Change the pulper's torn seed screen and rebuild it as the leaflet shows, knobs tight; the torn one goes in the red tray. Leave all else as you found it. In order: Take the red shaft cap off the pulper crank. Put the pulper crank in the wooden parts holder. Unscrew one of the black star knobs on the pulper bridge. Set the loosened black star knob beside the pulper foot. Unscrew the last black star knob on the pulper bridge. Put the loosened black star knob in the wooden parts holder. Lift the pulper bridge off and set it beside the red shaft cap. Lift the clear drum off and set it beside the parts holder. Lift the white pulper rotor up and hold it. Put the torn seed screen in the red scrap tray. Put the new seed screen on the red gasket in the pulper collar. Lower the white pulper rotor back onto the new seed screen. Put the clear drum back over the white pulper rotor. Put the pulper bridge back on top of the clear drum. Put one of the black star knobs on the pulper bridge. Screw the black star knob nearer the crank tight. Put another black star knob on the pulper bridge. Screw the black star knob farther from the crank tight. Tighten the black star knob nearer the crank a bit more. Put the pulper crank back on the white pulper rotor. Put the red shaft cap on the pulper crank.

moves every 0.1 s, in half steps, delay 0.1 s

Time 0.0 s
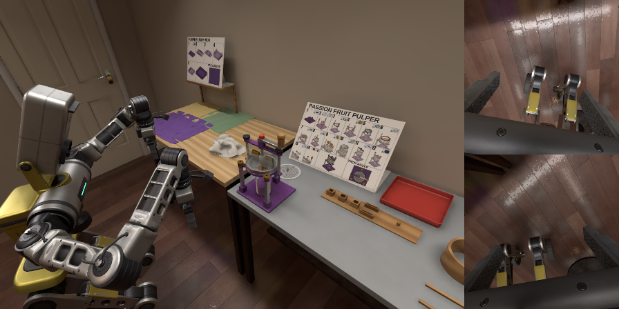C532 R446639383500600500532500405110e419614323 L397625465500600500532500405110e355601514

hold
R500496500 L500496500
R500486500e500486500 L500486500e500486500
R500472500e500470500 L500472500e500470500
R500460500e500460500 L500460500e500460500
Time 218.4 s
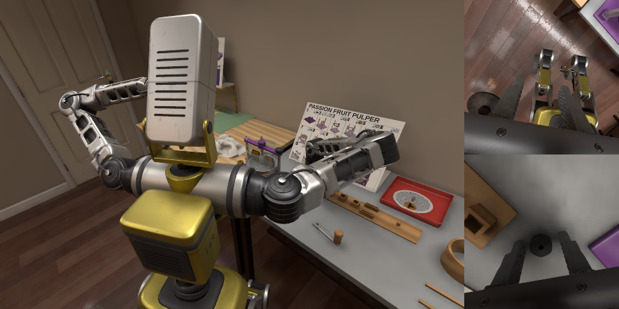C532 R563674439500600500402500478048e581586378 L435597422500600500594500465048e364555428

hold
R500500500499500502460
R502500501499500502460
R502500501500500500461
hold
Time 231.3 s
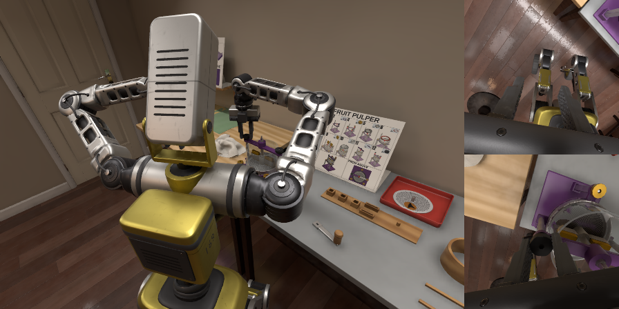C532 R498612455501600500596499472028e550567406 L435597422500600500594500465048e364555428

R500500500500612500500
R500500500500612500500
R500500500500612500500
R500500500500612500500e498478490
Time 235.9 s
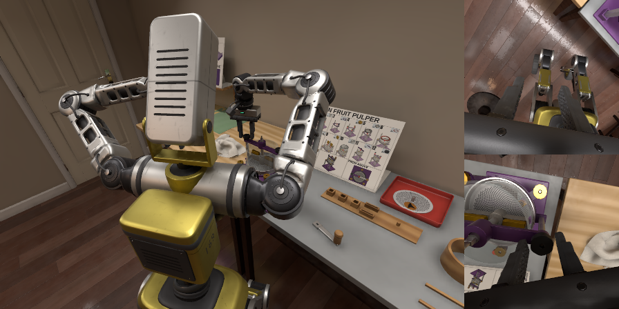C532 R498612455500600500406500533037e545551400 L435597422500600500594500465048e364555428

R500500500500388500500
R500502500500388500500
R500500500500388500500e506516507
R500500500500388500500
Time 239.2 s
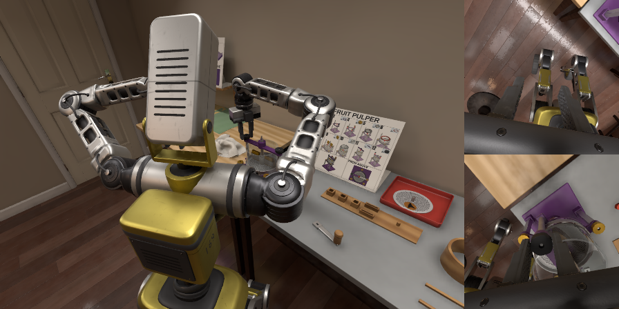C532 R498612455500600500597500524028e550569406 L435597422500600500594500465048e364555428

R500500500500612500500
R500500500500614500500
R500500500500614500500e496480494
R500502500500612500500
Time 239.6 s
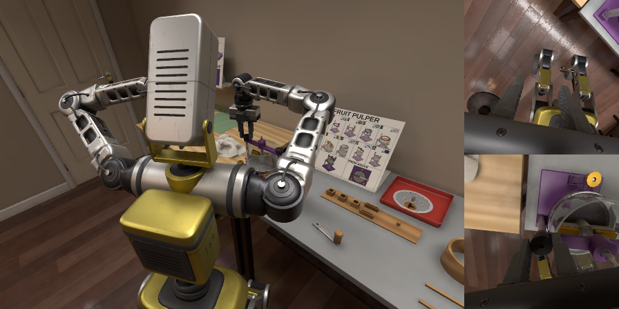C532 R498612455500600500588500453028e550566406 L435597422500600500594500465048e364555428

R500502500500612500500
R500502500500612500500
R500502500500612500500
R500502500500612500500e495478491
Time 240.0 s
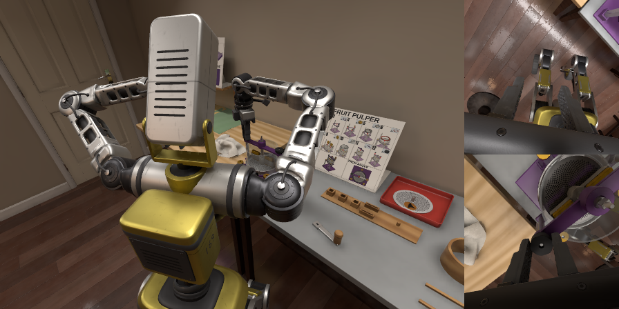C532 R498612455500600500514500401028e549562404 L435597422500600500594500465048e364555428

R500502500500612500500
R500502500500612500500
R500502500500612500500
R500502500500612500500
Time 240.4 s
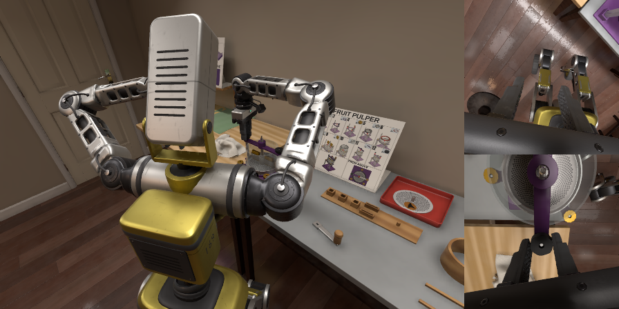C532 R498612455500600500436500423028e548558403 L435597422500600500594500465048e364555428

R500502500500612500500e491474490
R498502499500612500500
R498502499500612500500
R500502500500612500500
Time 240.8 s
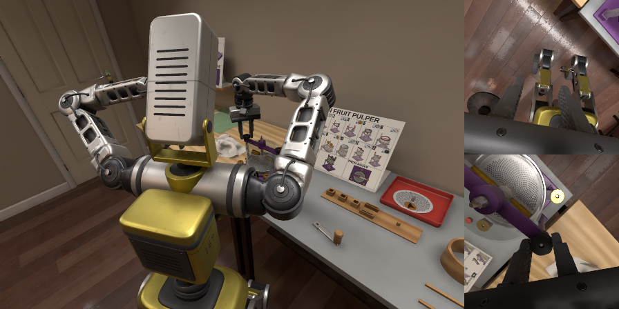C532 R498612455500600500400500496028e546553401 L435597422500600500594500465048e364555428

R498502499500612500500
R498502499500612500500e481472488
R498502499500612500500
R498502499500612500500
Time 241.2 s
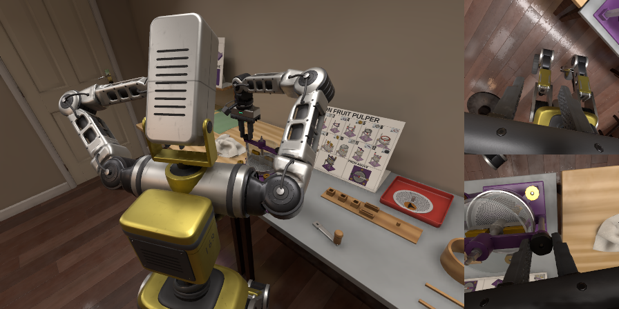C532 R498612455500600500430500571028e543548399 L435597422500600500594500465048e364555428

R498502499500612500500
R498502499500612500500
R498502499500612500500
R498502499500588500500
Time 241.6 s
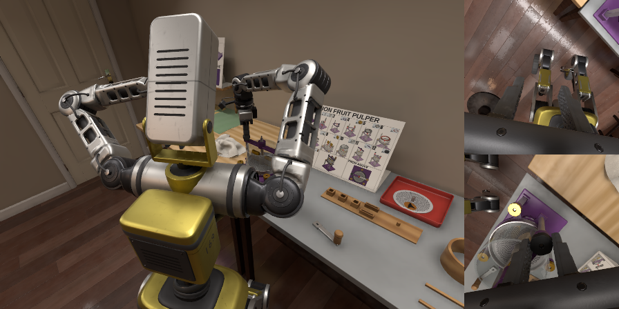C532 R498612455500600500506500600028e538543397 L435597422500600500594500465048e364555428

R500502500500544500500
hold
hold
R498502499500498500514
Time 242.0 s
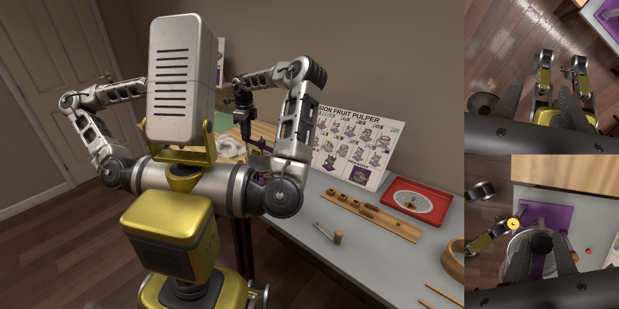C532 R498612455500600500545500589028e536541396 L435597422500600500594500465048e364555428

R498502499500498500508
R500500500500490500500
R500498500500452500500
R501498503500412500500e517516507
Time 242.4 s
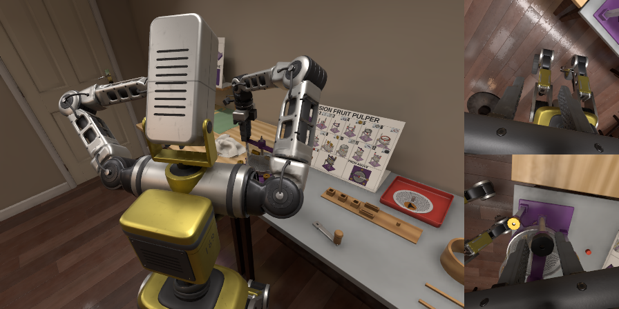C532 R498612455500600500542500591036e536541396 L435597422500600500594500465048e364555428

R501500503500392500500
R500500500500388500500
R500500500502388501500
R500500500500388500500
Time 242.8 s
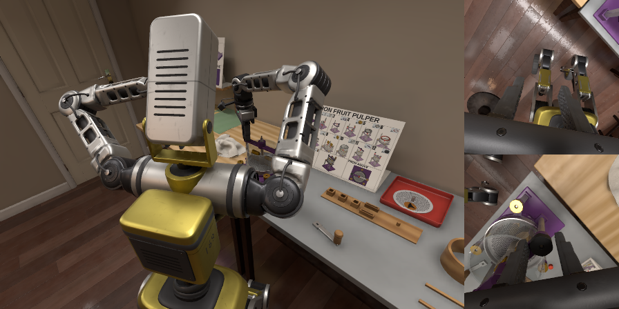C532 R498612455500600500471500596036e540545398 L435597422500600500594500465048e364555428

R500500500500388500500
R500500500500388500500
R500502500500388500500e512520507
R500502500500388500500
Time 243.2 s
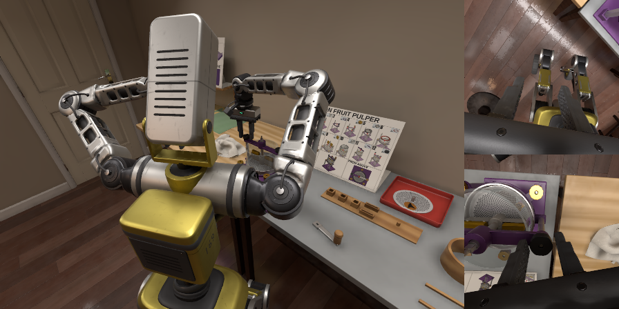C532 R498612455500600500414500552036e545551400 L435597422500600500594500465048e364555428

R500500500500388500500
R500500500500388500500
R500500500500388500500
R500500500500388500500
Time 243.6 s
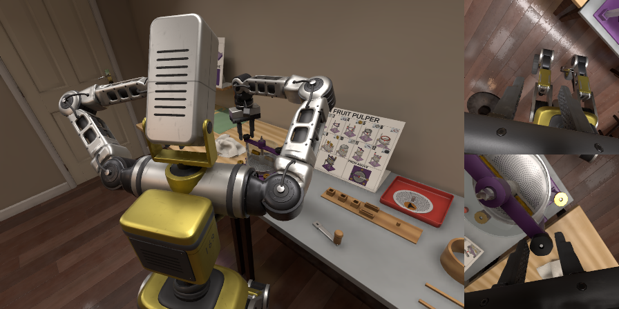C532 R498612455500600500404500471036e547556402 L435597422500600500594500465048e364555428

R500500500500388500500e507516505
R500500500500388500500
R500500500500388500500
R500500500500388500500
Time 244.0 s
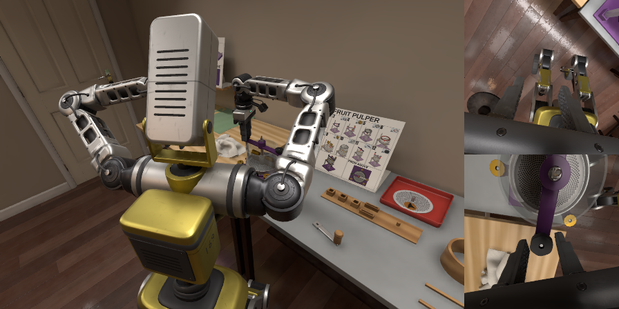C532 R498612455500600500467500406036e548560404 L435597422500600500594500465048e364555428

R500500500500388500500
R500500500500388500500e502512505
R500500500500388500500
R500500500500388500500
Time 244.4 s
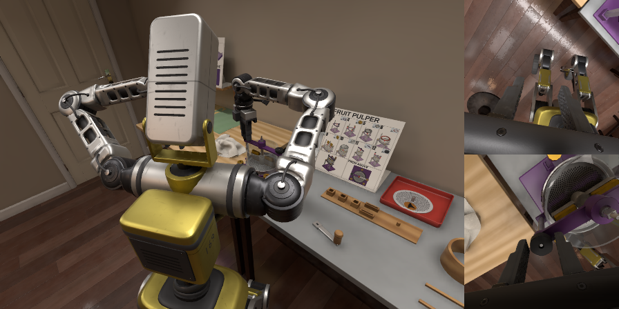C532 R498612455500600500548500412036e549564405 L435597422500600500594500465048e364555428

R500502500498388499500
R500500500500388500500
R498500499500388500500
R500500500500388500500e502508501
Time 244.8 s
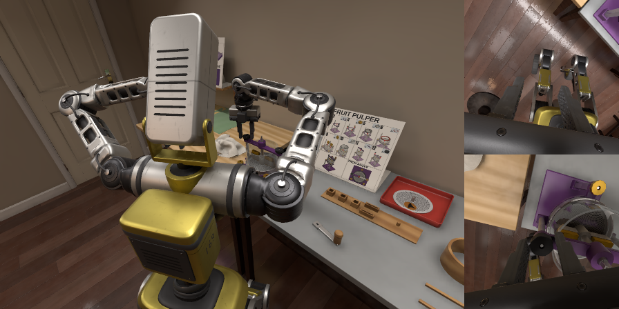C532 R498612455500600500597500476036e550568406 L435597422500600500594500465048e364555428

R500502500500388500500
R500500500501396498500
R500500500501434498500
R500500500500476500500
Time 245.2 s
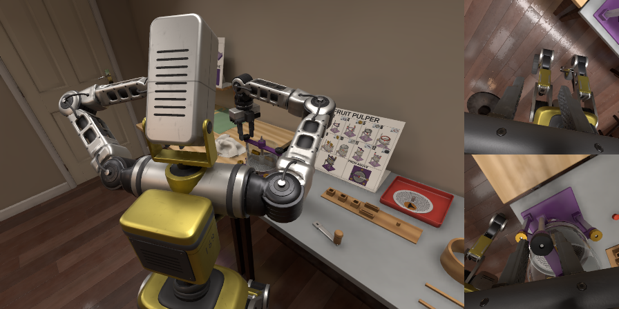C532 R498612455500600500588500547036e550570407 L435597422500600500594500465048e364555428

hold
hold
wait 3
R500502500
hold
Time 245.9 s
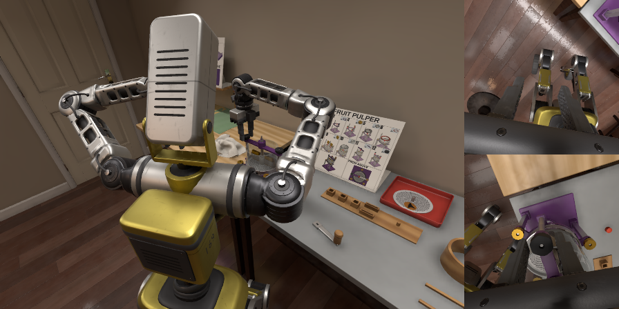C532 R498612455500600500578500563036e550571407 L435597422500600500594500465048e364555428

hold
hold
R500500500500500500464
hold
hold
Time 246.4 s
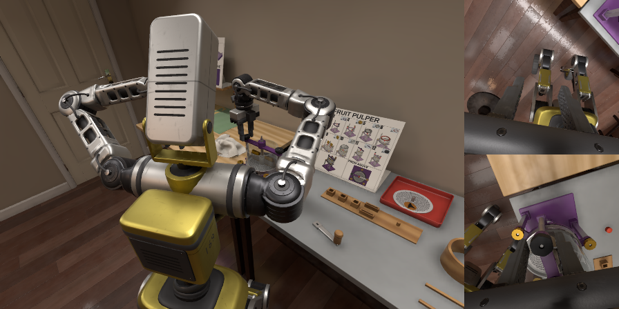C532 R498612455500600500578500563036e550571407 L435597422500600500594500465048e364555428

hold
R500500500500524500500
R500500500500568500500
R500500500500600500500
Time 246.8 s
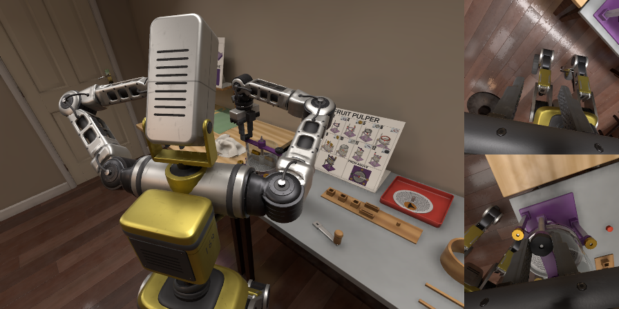C532 R498612455500600500582500557029e550571407 L435597422500600500594500465048e364555428

R500500500500612500500e498482495
R500500500500612500500
R500500500500612500500
R500500500500612500500
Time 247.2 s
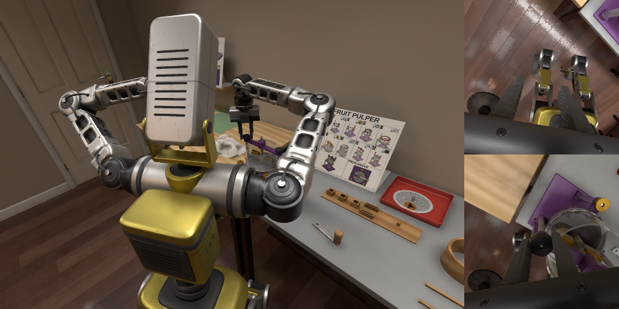C532 R498612455500600500599500483029e550568406 L435597422500600500594500465048e364555428

R500500500500612500500
R500500500500612500500e496480494
R500500500500612500500
R500500500500612500500
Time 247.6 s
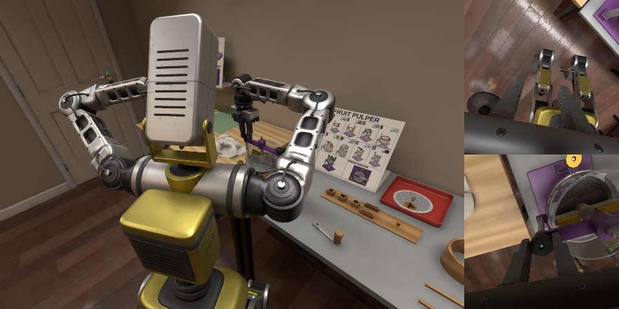C532 R498612455500600500554500416029e549565405 L435597422500600500594500465048e364555428

R500500500500612500500
R500500500500612500500
R500500500500612500500e495478491
R500500500500614500500
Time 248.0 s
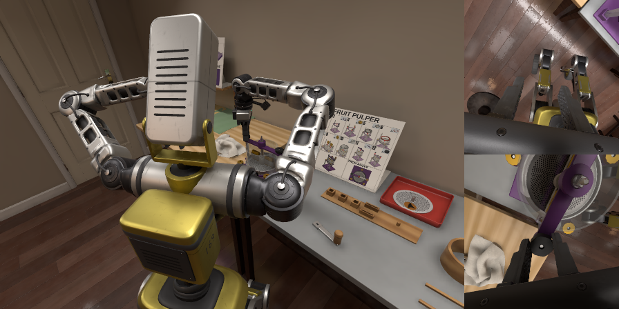C532 R498613455500600500474500404029e549561404 L435597422500600500594500465048e364555428

R500500500500614500500
R500500500500612500500
R500500500500612500500e491476490
R500500500500612500500
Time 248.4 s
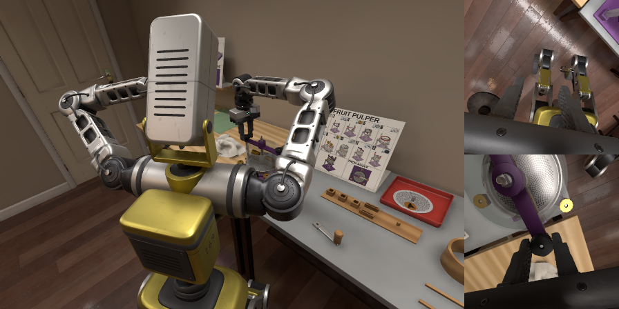C532 R498613455500600500410500455029e547557402 L435597422500600500594500465048e364555428

R500500500500612500500
R500500500500612500500
R498500499500612500500
R498500499500612500500e483472489
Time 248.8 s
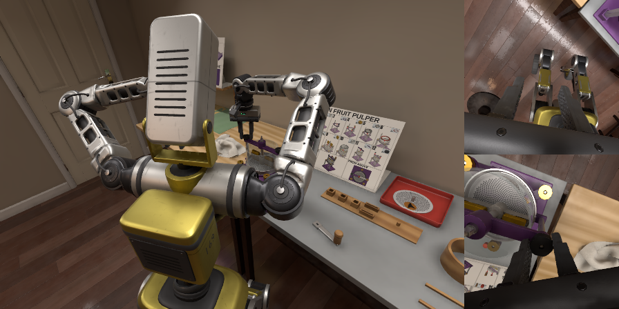C532 R498613455500600500407500536029e545552400 L435597422500600500594500465048e364555428

R500500500500612500500
R500500500500612500500
R500500500500612500500
R498500499500612500500
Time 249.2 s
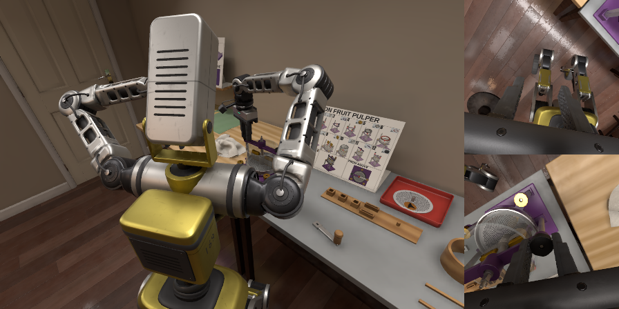C532 R498613455500600500465500594029e541546398 L435597422500600500594500465048e364555428

R498500499500612500500e470472488
R500500500500586500500
R500500500500542500500
hold
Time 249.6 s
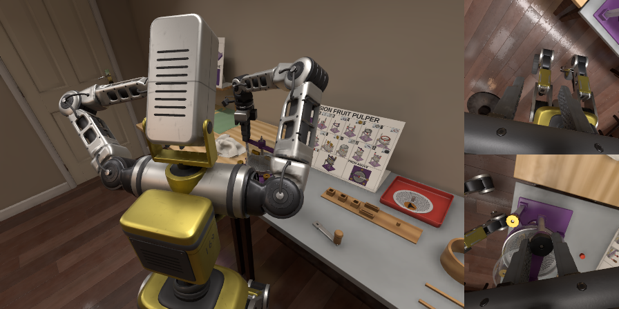C532 R498613455500600500539500592029e536541396 L435597422500600500594500465048e364555428

hold
hold
R500500500500500500514
R500500500500500500508
hold
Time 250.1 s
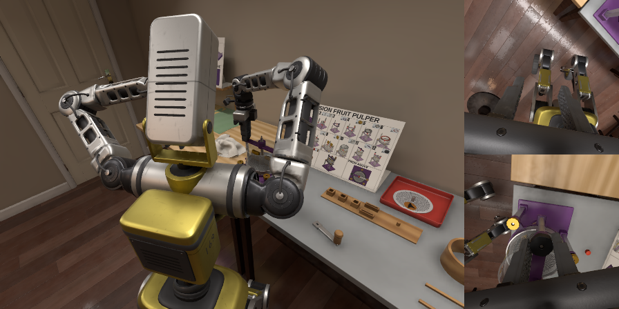C532 R498613455500600500544500590029e536541396 L435597422500600500594500465048e364555428

hold
R500500500500474500500
R500500500500430500500
R500500500500400500500
